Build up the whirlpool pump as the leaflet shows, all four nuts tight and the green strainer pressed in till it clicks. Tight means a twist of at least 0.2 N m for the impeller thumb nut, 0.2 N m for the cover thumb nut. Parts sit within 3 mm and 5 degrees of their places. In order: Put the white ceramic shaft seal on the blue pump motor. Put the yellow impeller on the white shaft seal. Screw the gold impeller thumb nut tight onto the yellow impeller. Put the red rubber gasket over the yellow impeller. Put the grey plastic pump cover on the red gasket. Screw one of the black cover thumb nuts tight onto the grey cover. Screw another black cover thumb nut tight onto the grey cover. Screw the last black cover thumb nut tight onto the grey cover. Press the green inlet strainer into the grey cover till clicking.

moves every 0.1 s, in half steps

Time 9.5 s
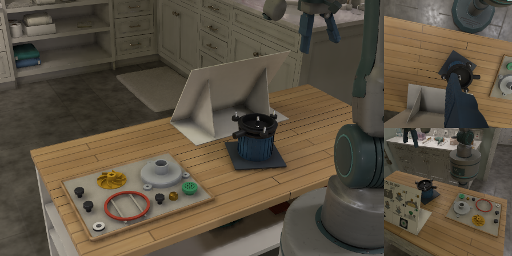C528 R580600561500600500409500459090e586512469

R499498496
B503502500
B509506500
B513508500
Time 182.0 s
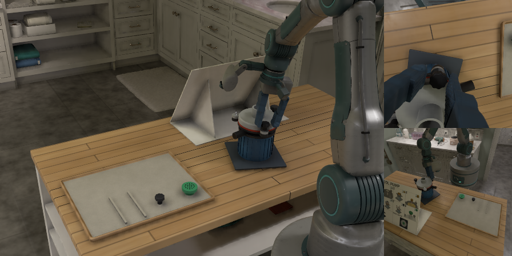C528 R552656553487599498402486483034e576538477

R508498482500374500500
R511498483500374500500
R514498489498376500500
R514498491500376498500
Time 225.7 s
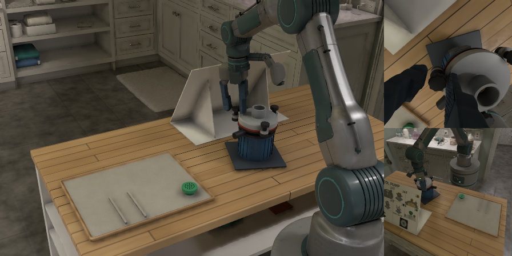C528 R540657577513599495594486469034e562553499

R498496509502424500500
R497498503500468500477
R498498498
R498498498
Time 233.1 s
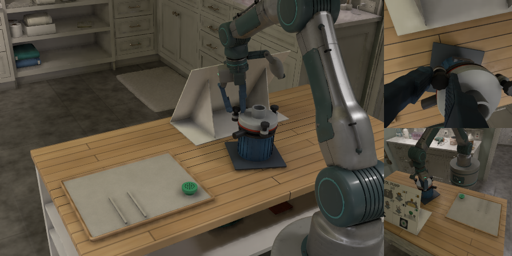C528 R540657579514599501599486503025e561552497

hold
hold
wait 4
R501496494500550500500
R499496488500600500500
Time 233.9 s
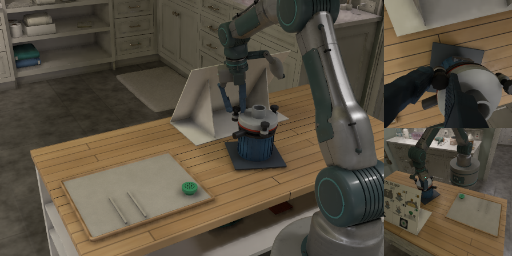C528 R540657578514599499599486492024e561553498

R496496484500628502500
R495496487500628502500
R491496488500630500500
R490496490500630500500
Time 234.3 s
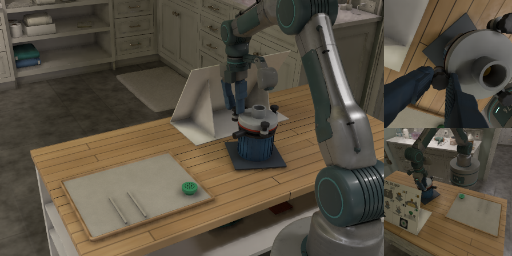C528 R538657576508599489557486419024e562555500

R488496492500630502500
R489496496500630502500
R488496501500630500500
R489496505500630500500
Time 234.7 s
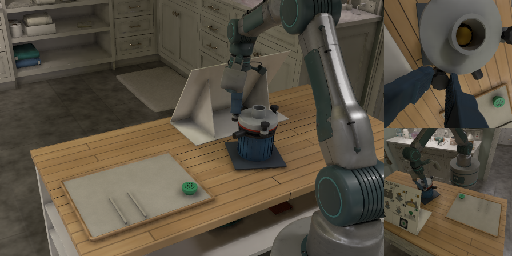C528 R535657575496599487472486405024e564554501

R489496507500630500500
R492496508500630500500
R494496510502628500500
R496496511502630500500
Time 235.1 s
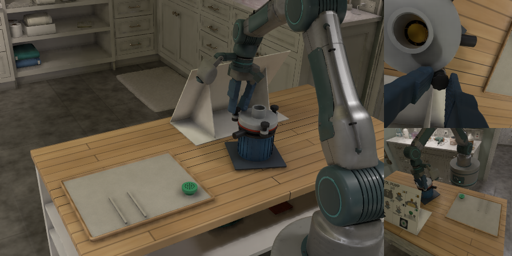C528 R533657577488599494408486462024e566552498

R501496512502630500500
R505496513500632502500
R508496510500632502500
R510496508500634500500
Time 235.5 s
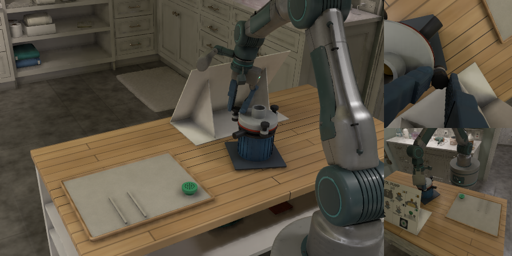C528 R533657581488599506413486547025e566549495

R512498506502634500500
R513498505502634500500
R517498502502632500500
R516500498500632500500
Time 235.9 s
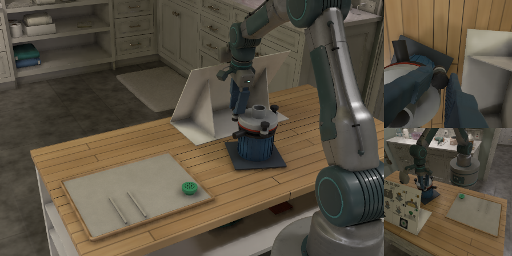C528 R536656582497599513482487598025e565548493

R515500495500632500500
R513502493500624498500
R509502494500584498500
hold
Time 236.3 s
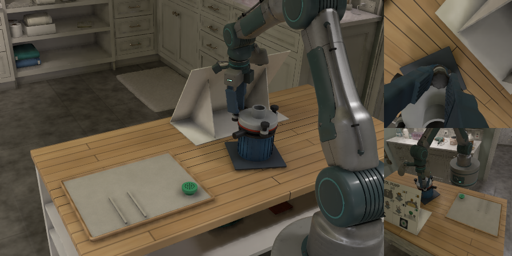C528 R538656581507599511556487582024e563549494

hold
R500502500
hold
R500502502500504500515
R503502503500502500509
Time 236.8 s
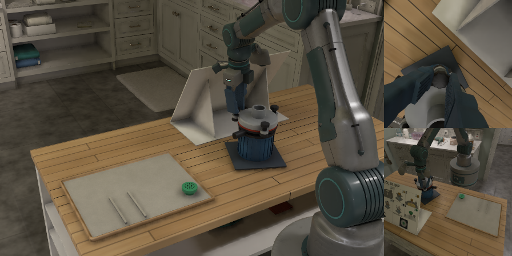C528 R539656581508599511558486580024e563550494

hold
hold
hold
hold
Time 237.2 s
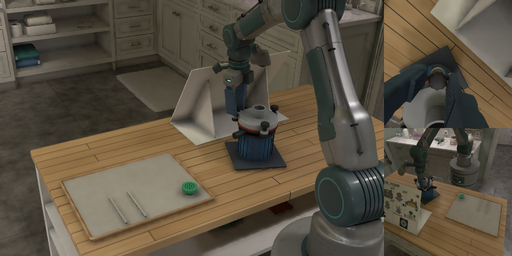C528 R539657582508599511559486580033e563550495

hold
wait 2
R499470496
R496444491500500500524
R478432464502492500500
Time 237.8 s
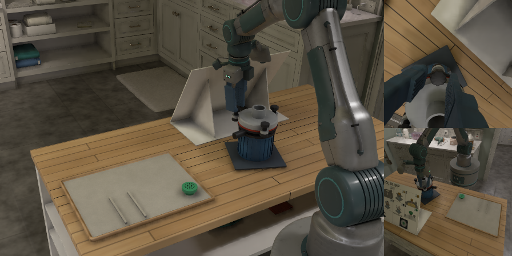C528 R538652582508599511559486580033e564548492

R457446430500484500500
R440472405500476500500
R433498396500474500500
R433524394500472500500
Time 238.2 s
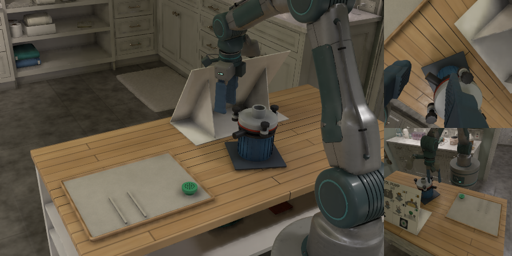C528 R530645568507599513549486586057e563542480

R435534396498472500500
R435546396498472500500
R436554400498472500500
R437564402498472500500
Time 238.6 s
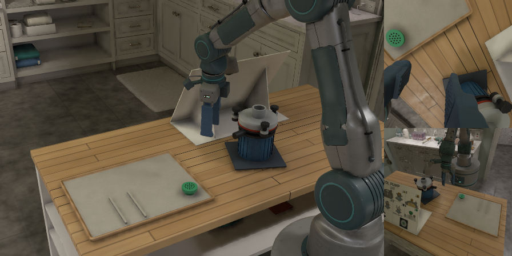C528 R516653548505599514531485594057e559539472

R440566405498472502500
R442570407498472502500
R450572415498476502500
R466572442498484500500
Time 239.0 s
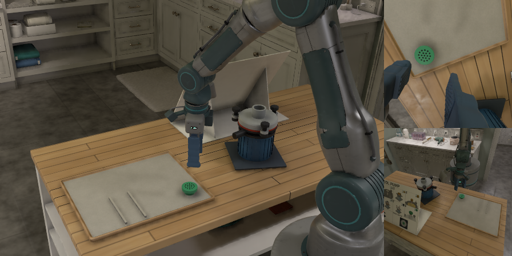C528 R504667529502599515512485598057e552540469

R485566471
R498542492498498502500
hold
hold
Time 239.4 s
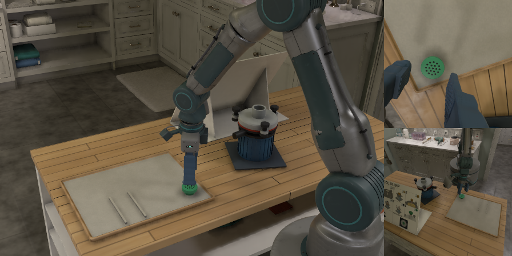C528 R500678524501599514507486599057e547543471

R502496498
hold
R500508500
R500524500
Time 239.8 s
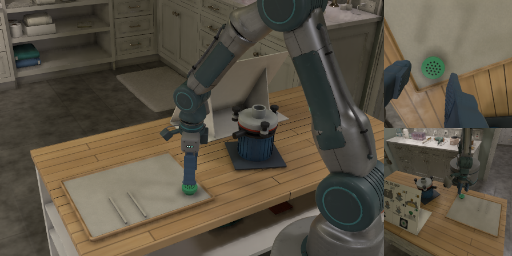C528 R500678524501599514507486599057e547543472

R500538500
R502544498
R502540498
R503532497
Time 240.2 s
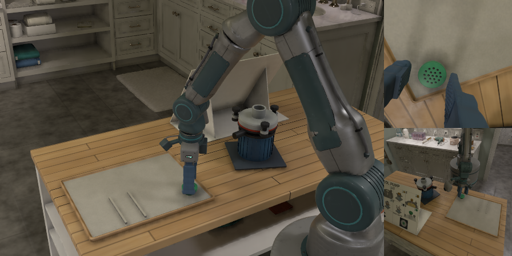C528 R500686524501599514508486599057e542547476

R503520497
R503508495
hold
hold
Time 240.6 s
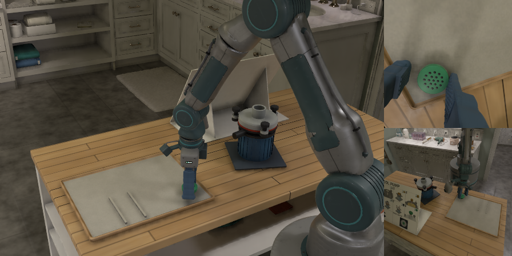C528 R500690523501599514508486599057e541548477

hold
R502496500500500500481
hold
hold
hold
